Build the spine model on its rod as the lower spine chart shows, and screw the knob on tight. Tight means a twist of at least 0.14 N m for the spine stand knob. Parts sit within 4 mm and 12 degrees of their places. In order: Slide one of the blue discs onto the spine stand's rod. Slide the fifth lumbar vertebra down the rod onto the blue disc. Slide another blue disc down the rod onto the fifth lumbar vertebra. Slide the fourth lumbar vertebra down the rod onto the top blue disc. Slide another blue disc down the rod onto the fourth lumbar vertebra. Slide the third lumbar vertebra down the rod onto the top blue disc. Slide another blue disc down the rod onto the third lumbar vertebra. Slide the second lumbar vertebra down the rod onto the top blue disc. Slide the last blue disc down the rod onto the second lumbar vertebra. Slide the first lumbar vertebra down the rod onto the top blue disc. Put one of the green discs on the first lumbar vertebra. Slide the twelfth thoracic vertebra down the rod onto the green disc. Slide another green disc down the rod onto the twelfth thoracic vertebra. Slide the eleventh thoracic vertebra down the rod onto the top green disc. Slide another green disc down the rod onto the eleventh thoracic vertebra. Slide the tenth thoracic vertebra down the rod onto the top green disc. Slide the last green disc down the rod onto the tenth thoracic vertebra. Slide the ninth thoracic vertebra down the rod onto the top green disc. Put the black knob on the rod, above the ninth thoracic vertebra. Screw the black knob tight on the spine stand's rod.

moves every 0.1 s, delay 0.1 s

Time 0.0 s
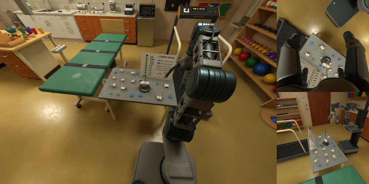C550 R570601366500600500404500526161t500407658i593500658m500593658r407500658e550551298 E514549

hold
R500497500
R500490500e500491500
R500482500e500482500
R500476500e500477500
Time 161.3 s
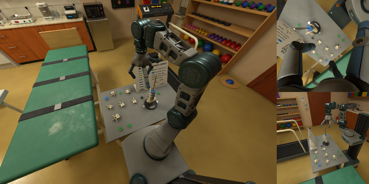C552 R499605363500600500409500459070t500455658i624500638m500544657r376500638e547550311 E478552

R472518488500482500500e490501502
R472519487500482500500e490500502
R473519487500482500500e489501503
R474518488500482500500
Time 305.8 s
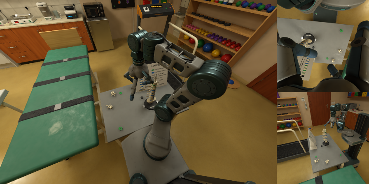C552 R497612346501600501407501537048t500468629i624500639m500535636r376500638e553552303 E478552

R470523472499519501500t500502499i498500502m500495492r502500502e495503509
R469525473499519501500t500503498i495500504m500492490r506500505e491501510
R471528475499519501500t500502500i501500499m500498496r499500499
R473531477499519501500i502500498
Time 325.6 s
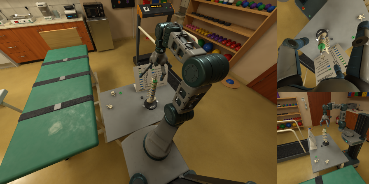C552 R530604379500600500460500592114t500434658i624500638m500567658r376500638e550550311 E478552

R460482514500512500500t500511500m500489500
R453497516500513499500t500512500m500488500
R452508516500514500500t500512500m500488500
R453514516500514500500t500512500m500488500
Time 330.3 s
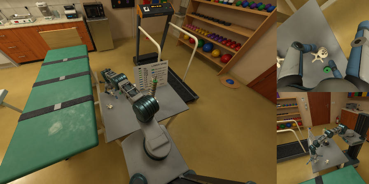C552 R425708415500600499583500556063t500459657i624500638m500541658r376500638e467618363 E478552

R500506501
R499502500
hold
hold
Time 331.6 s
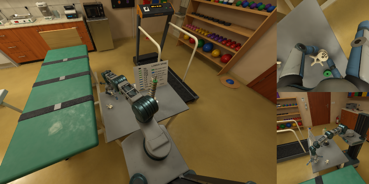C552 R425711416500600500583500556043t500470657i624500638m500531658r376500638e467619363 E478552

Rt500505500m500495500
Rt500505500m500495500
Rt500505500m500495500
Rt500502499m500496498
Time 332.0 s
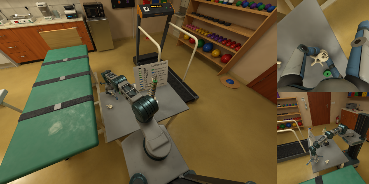C552 R425711416500600500583500556033t500475658i624500638m500526658r376500638e467619363 E478552

Rt500506497i497500502m500489495r503500503
Rt500510494i494500506m500482491r507500506
Rt500512494i493500506m500481491
Ri493500505r507500506
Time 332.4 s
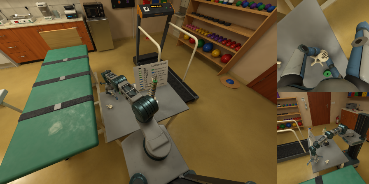C552 R426711416500600500583500556030t500476656i620500642m500525657r381500643e467619363 E478552

Ri493500505r507500505
Rt500511496i493500505r507500505
Ri493500505r507500505
Ri493500505r507500505
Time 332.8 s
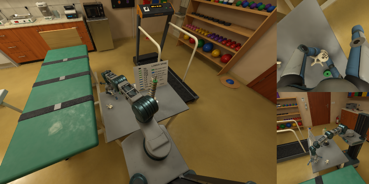C552 R425711416500600500583500556030t500476657i611500648m500525657r389500648e467619363 E478552

Ri493500505r507500505
Ri493500504r505500503
Ri494500503r501500500
Ri497500502r497500498
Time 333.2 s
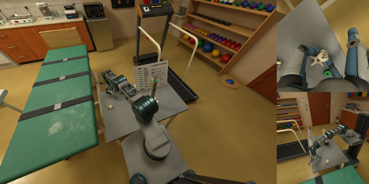C552 R425711416500600500583500556030t500476657i602500654m500525657r394500652e467619363 E478552

Ri496500502
hold
R501496500i499500500r498500499
R501492500i499500500
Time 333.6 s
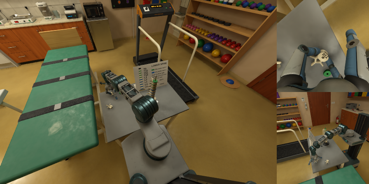C552 R426710416500600500583500556030t500476657i600500655m500525657r391500651e467619363 E478552

R501485500i498500501
R500479499
R500471500
R500466501500499500500
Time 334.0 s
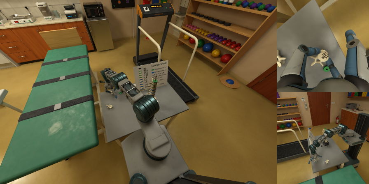C552 R426702416500600500583500556030t500476657i598500656m500525657r391500650e468611363 E478552

R502463500500494500500e508476499
R504462498500488500500e510476499
R505462497500483500500
R505462497499481500500
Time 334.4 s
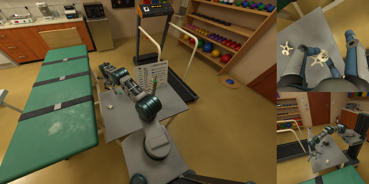C552 R427686415500600501573500568030t500476657i598500656m500525657r391500650e472600362 E478552

R505462497499481499500
R506462498499481499500
R505463497500481500500
R506464496500481500500
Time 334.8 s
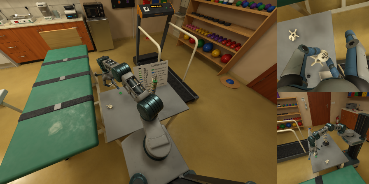C552 R429671414500600500551500586030t500476657i598500656m500525657r391500650e476591360 E478552

R508464495500481500500
R509465496499482499500
R510465496499482499500
R510465495500481500500
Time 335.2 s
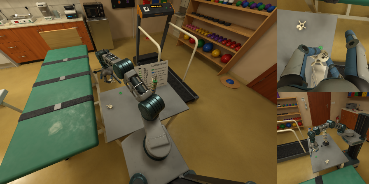C552 R432656412500600500526500597030t500476657i598500656m500525657r391500650e480583358 E478552

R512465494500481500500
R514466495499482500500e513489496
R514468495499482499500e513490496
R517468495500481499500e514488495
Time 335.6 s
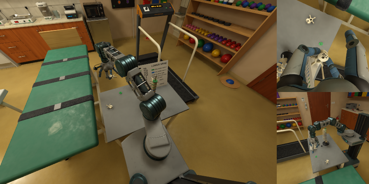C552 R438641410500600500499500600030t500476657i598500656m500525657r391500650e485577355 E478552

R518468493500481500500e515485493
R519470492499481500500e518488495
R519471492499481499500e519489496
R521471492500481499500e518484493
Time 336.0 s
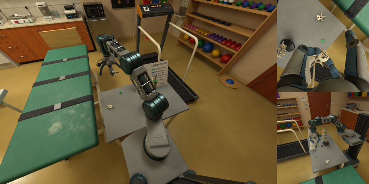C552 R445628407500600500471500596030t500476657i598500656m500525657r391500650e493571353 E478552

R523472491500482500500e515476487
R523473490500482500500e509472480
R524474489500481499500e506474476
R526475489499481499500e506479476
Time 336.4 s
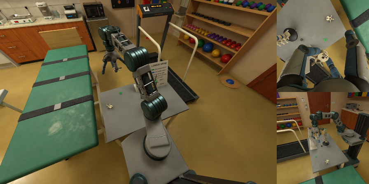C552 R455617403499600501446499584030t500476657i598500656m500525657r391500650e498560345 E478552

R528476490499481499500e510484480
R528477491499481499500e515489486
R529479490500482500500e520493488
R531481489500482500500e523493488
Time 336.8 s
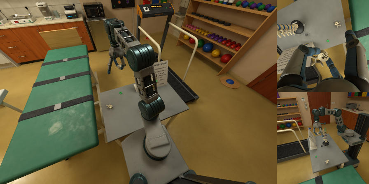C552 R467608398500600500425499566030t500476657i598500656m500525657r391500650e504555337 E478552

R532483488500482500500e523493488
R532484489499481499500e522493488
R533485489499481499500
R534486489499481499500
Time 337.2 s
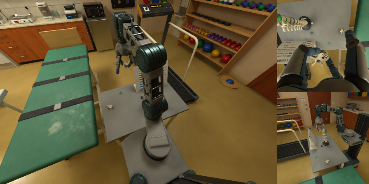C552 R482600393500600500408500539030t500476657i598500656m500525657r391500650e514552331 E478552

R534487489500481500500
R534489489500482500500
R535490490500482500500
R535491491499481500500
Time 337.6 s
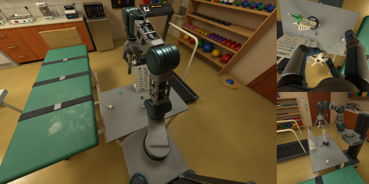C552 R497596388499600501401499513030t500476657i598500656m500525657r391500650e524550325 E478552

R534492491499481499500
R534493490500481499500
R535495490500482500500
R536497490500482500500
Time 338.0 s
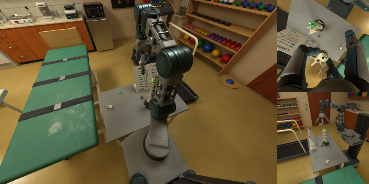C552 R509593384500600500401500489030t500476657i598500656m500525657r391500650e532549319 E478552

R536499490500484500500
R536501490500488499500
R535507492499494499500
R532513494499498500500
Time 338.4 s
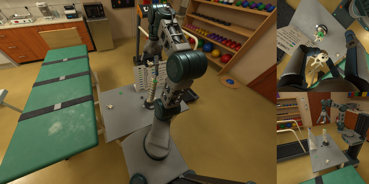C552 R524594380500600500404500471030t500476657i598500656m500525657r391500650e539549313 E478552

R526520496
R519525496
R511525498
R505520500
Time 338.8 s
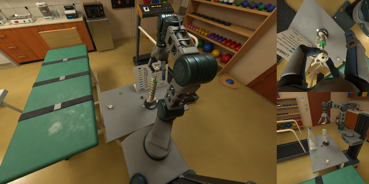C552 R533604379500600500404500471030t500476657i598500656m500525657r391500650e543549308 E478552

R502513500
R501508499
R500504499
hold
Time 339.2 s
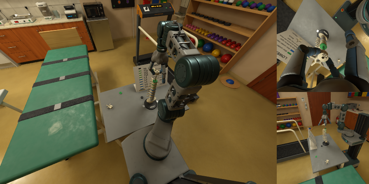C552 R533608378500600500404500471030t500476657i598500656m500525657r391500650e543549308 E478552

hold
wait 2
R499500500500495500500
R499500500500490500500
R499501500500492500500
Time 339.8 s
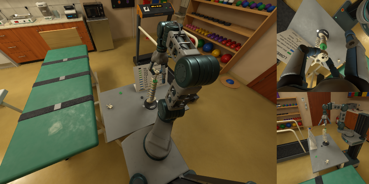C552 R533608378500600500406500466030t500476657i598500656m500525657r391500650e544549308 E478552

hold
R499502499
R500502499
R500502499
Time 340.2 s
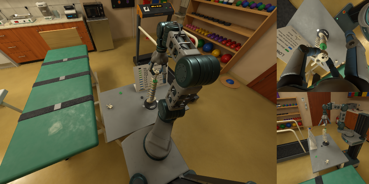C552 R533609378500600500407500462030t500476657i598500656m500525657r391500650e544549307 E478552

R500502499
R500502500
R500502500
R500503500
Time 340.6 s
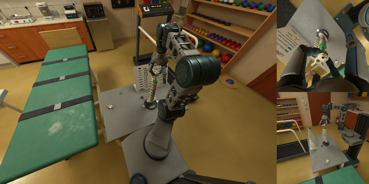C552 R533609378500600500407500462030t500476657i598500656m500525657r391500650e544549307 E478552

hold
R500501500
hold
hold
hold
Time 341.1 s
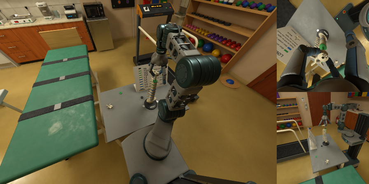C552 R533610378500600500407500462030t500476657i598500656m500525657r391500650e544549307 E478552

R500501500
R499503500
R499504499
R500504499
R500503500
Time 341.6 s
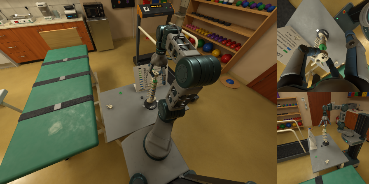C552 R533612378500600500407500462030t500476657i598500656m500525657r391500650e544549307 E478552

R500504500
R500504500
R500504500
R500503500
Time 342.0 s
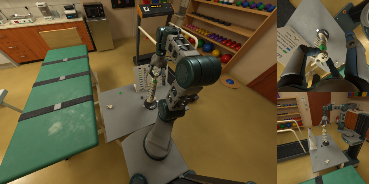C552 R533614378500600500407500462030t500476657i598500656m500525657r391500650e544549307 E478552

R500503500
R500503500
R500504500
R500503500
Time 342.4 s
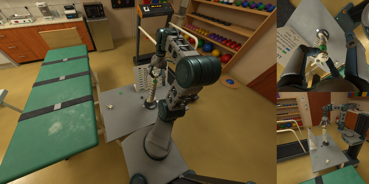C552 R533615378500600500407500462030t500476657i598500656m500525657r391500650e544549307 E478552

R500503499
R500503500
R500503500
R500502500
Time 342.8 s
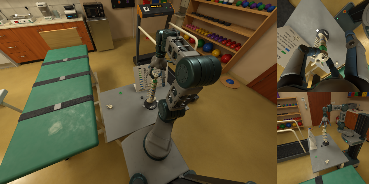C552 R533616378500600500407500462030t500476657i598500656m500525657r391500650e544549307 E478552

R500501500
hold
hold
R500502500
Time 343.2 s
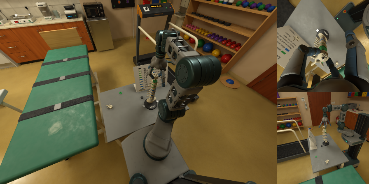C552 R533617378500600500407500462030t500476657i598500656m500525657r391500650e544549307 E478552

R500504500
R500508500
R500512499
R500513499
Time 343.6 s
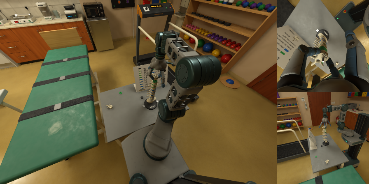C552 R533620378500600500407500462030t500476657i598500656m500525657r391500650e544549307 E478552

R500512500
R500508500
R500505500
hold
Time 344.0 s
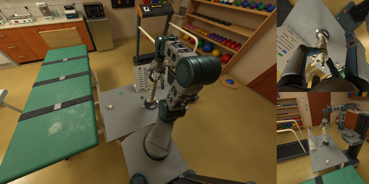C552 R533624378500600500407500462030t500476657i598500656m500525657r391500650e544549308 E478552

hold
hold
Rt500507498i501500499m500485494r499500499
Rt500488505i508500495m500505503r495500496
Rt500463507i515500491m500536507r494500496
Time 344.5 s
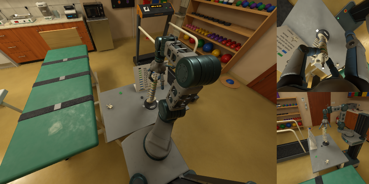C552 R533624378500600500407500462032t500474658i599500655m500525658r390500649e544549308 E478552

Rt500439502i515500491m500553505r488500491
Rt500447497i519500487m500552500
Rt500468494i515500489m500537494r491500492
Rt500486495m500524493
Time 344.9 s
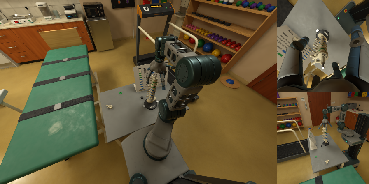C552 R533624378500600500407500462141t500416661i617500644m500575663r380500642e544549308 E478552

hold
hold
R500496499t500511500m500489500
R500491499t500512500m500488500
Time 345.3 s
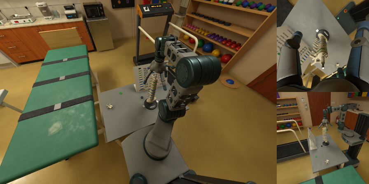C552 R533624378500600500407500462161t500407657i624500638m500592657r376500638e544549307 E478552

R500483500t500511500m500489500
R499477501t500510499m500490499
R498470501t500511500m500489500
R497466501t500511500m500489500
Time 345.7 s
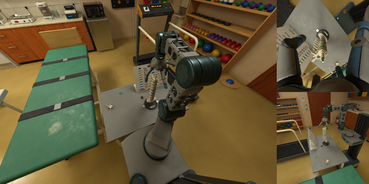C552 R533616378500600500407500462134t500424658i624500638m500577658r376500638e544549307 E478552

R494464502500501500500t500512500m500489500
R490465504500503500500t500511500m500489500
R483470508500509500500t500511500m500489500
R477478512499515500500t500512500m500489500
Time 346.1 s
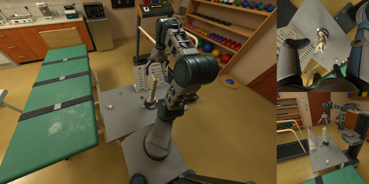C552 R528599380500600501405500468104t500440658i624500638m500562658r376500638e541549310 E478552

R471488515499518500500t500512500m500488500
R467497516500519500500t500512499m500488500
R465505515500519500500t500512487m500488495
R466509515500519500500t500512479m500487484
